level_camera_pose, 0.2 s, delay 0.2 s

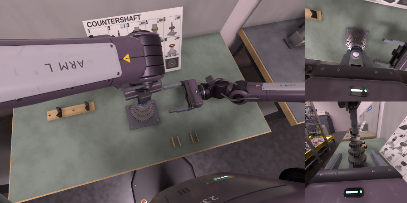R 91 562 222, -98 8 -20, -20 0 98, 90. L -14 500 199, 0 100 0, 95 0 31, 34. Base. Camera 1577, 4 94 35, 100 -5 0
R523640305402508480480500598090 L497625300500600500595500531034 B500500500

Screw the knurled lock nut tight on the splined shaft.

L496625300500600500588500452025
